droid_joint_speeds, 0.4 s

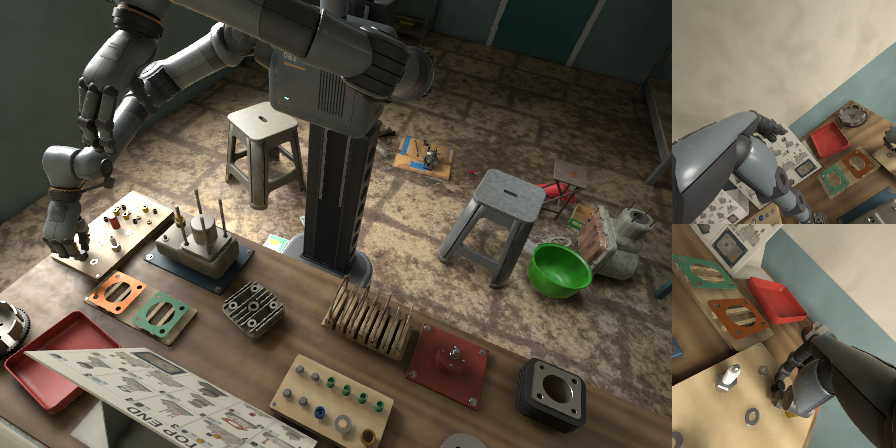R joints 20 56 -27 88 60 -49 -2, 622 -372 19, -1 0 -100, 94 34 -1, 5, tips 16 31 124, 25 60 126, 6 43 74, -13 40 67. L joints 112 29 -65 64 -105 91 -122, 580 -112 455, 0 0 -100, -100 0 0, 96, tips 17 13 122, 29 -106 123, 6 -107 125, -18 -107 121. Torso joints 685. Base. Camera 946 400 832, -65 -24 -72, -43 90 9

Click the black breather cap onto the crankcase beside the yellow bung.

[0.00, 0.00, 0.00, 0.00, 0.00, 0.00, 0.00, 1.00, 0.005, 0.038, -0.017, -0.001, -0.036, -0.020, 0.000, -0.002, -0.006, 0.000, 0.000, -0.006, 0.00, 0.00, 0.00, 0.00, 0.00, 0.00, 0.00, 0.00, 0.000, 0.000, 0.000, 0.000, 0.000, 0.000, 0.000, 0.000, 0.000, 0.000, 0.000, 0.000, 0.000, 0.000, 0.000, 0.000]
